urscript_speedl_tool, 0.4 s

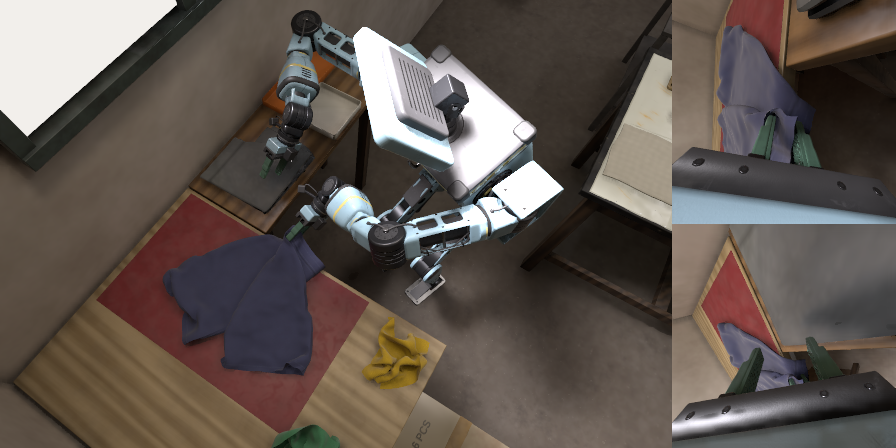R -207 1247 785, -44 79 -43, 56 62 55, 60. L -139 1346 608, -67 58 -47, 41 81 41, 24. Base. Camera 1364, 0 90 44, 100 0 0

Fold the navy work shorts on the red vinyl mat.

speedl(in_tool([0.000, 0.000, 0.000, 0.00, 0.00, 0.00]), a=5) # right
rq_move(116) # right
speedl(in_tool([0.003, 0.004, -0.093, -0.05, 0.00, -0.11]), a=5) # left
rq_move(180) # left
set_base([0.000, 0.000, 0.000])
